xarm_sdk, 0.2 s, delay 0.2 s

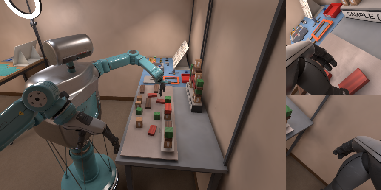R 453 -371 332, 0 0 -100, 98 20 0, 96, tips 15 -12 123, 21 106 124, 4 106 125. L 522 418 98, 0 -1 -100, -5 -100 1, 54, tips 15 -12 124, 22 -81 126, 4 -81 126. Base. Camera 698 -674 729, -25 82 -51, 96 28 -3
right.set_servo_cartesian([453.2, -371.4, 332.3, 179.7, 0.1, 101.4])
right.set_gripper_position(850)
right.move_thumb(15.0, -11.9, 123.1)
right.move_index(21.2, 105.6, 124.3)
right.move_middle(4.1, 106.2, 125.3)
left.set_servo_cartesian([521.6, 417.9, 97.8, 179.7, 0.2, -2.8])
left.set_gripper_position(477)
left.move_thumb(15.0, -12.3, 124.4)
left.move_index(21.6, -81.3, 125.5)
left.move_middle(4.2, -81.1, 125.6)
base.move(0.0, 0.0, 0.0)

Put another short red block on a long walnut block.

right.set_servo_cartesian([453.4, -371.3, 332.5, 179.7, 0.1, 101.4])
left.set_servo_cartesian([519.6, 426.2, 87.9, 179.7, 0.2, -1.8])
left.set_gripper_position(478)
left.move_thumb(15.0, -12.4, 124.4)
left.move_index(21.5, -81.3, 125.5)
base.move(0.0, 0.1, 0.0)
